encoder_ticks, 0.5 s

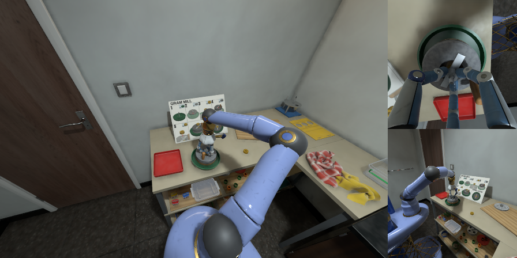R joints -99 -56 -95 108 -58 76 -106, 447 -188 83, 0 0 -100, -59 80 0, 16, tips 0 -18 144, 11 9 144, -12 11 144. Torso joints 488. Base. Camera 17 113 683, 69 -35 -64, -45 -89 0
925,1417,962,3274,1391,2910,843,16,0,-18,144,11,9,144,-12,11,144,488,0,0,2048

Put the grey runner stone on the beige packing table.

932,1431,984,3257,1412,2933,830,2,0,6,129,-12,-9,124,11,-10,124,488,0,0,2048
